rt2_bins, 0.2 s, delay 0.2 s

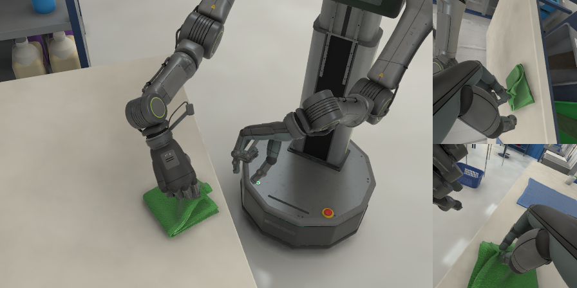R 807 -92 73, -20 18 -96, 65 76 0, 0, tips 11 48 146, 19 64 148, 8 54 74, -12 51 66, -26 49 61. L 732 12 134, 63 -7 -77, 12 99 1, 19, tips 18 -30 148, 18 -81 149, 8 -52 89, -12 -48 78, -25 -46 71. Camera 1467 323 1120, -59 -32 -74, -48 87 1

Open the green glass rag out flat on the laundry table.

0 128 128 129 133 133 123 255 128 128 128 128 128 128 128 128 128 128 128 128 128 128 128 125 114 120 124 118 98 213 128 128 128 128 128 128 128 128 128 128 128 128 128 128 128
